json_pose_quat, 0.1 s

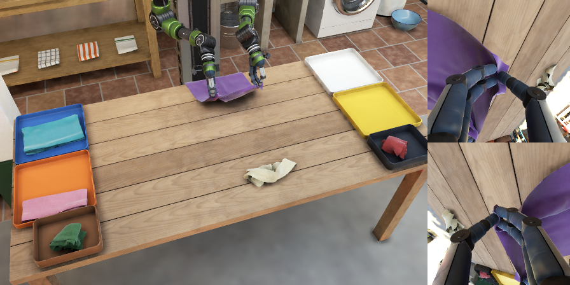R 519 -119 161, 39 0 -92, -89 24 -38, 0, tips 0 -9 146, 12 4 148, -12 4 147. L 520 114 161, 37 0 -93, 90 26 36, 0, tips 0 7 145, 12 -12 146, -12 -10 147. Base. Camera 1871 -564 1393, -64 21 -74, 32 95 0
{"right": {"position": [0.519, -0.119, 0.161], "rotation": [0.156, -0.603, 0.773, -0.121], "gripper": 0.000, "thumb": [0.000, -0.009, 0.146], "index": [0.012, 0.004, 0.148], "middle": [-0.012, 0.004, 0.147]}, "left": {"position": [0.520, 0.114, 0.161], "rotation": [0.148, 0.596, 0.781, 0.116], "gripper": 0.000, "thumb": [0.000, 0.007, 0.145], "index": [0.012, -0.012, 0.146], "middle": [-0.012, -0.010, 0.147]}, "base": [0.000, 0.000, 0.000]}

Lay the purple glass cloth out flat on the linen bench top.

{"right": {"position": [0.517, -0.119, 0.162], "rotation": [0.157, -0.603, 0.773, -0.122], "thumb": [0.000, 0.002, 0.142], "index": [0.012, -0.005, 0.144], "middle": [-0.012, -0.003, 0.144]}, "left": {"position": [0.518, 0.114, 0.162], "rotation": [0.149, 0.596, 0.781, 0.117], "thumb": [0.000, -0.001, 0.142], "index": [0.012, -0.008, 0.145], "middle": [-0.012, -0.002, 0.144]}, "base": [-0.001, 0.000, 0.000]}
